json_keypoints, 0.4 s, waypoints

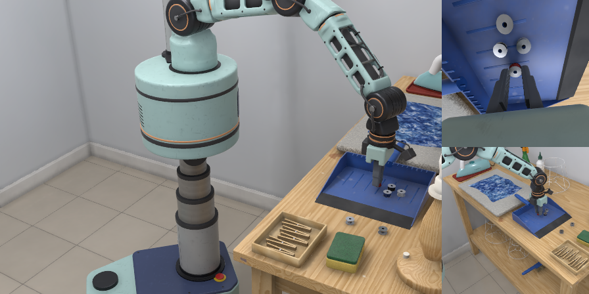R 403 -597 16, 0 0 -100, -69 -72 0, 19. Camera -224 -1719 776, 17 87 -46, 98 -21 -4
{"arm": {"points": [402.3, -596.8, 136.4, 416.4, -582.5, 16.5, 389.4, -610.6, 16.3]}}

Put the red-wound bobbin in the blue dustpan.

{"arm": {"points": [401.3, -596.5, 123.3, 408.9, -589.1, 3.4, 394.9, -603.6, 3.3]}}
